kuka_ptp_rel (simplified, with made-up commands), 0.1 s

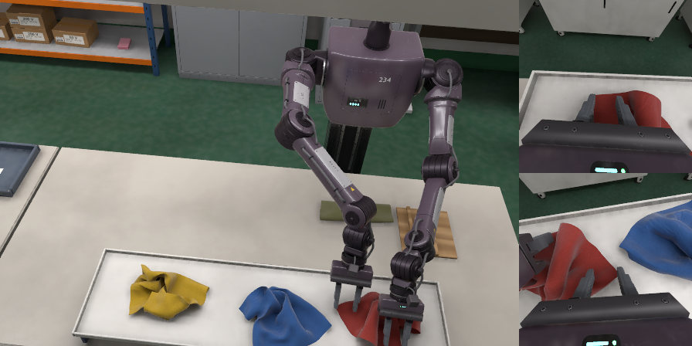R joints 91 4 -118 57 -50 -14 -30, 704 -44 893, 54 -4 -84, -8 -100 0, 42. L joints 53 2 -35 40 -14 -47 -138, 798 86 889, 67 -4 -74, -6 -100 0, 37. Torso joints 752. Base. Camera 1409 -264 2130, -69 -4 -72, -9 100 3

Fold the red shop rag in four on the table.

R: PTP_REL {A1 -0.47, A2 -0.21, A3 -0.16, A4 -0.42, A5 0.36, A6 -0.12, A7 -0.12}
L: PTP_REL {A1 -0.09, A2 -0.03, A3 -0.14, A4 -0.26, A5 0.16, A6 0.32, A7 -0.01}
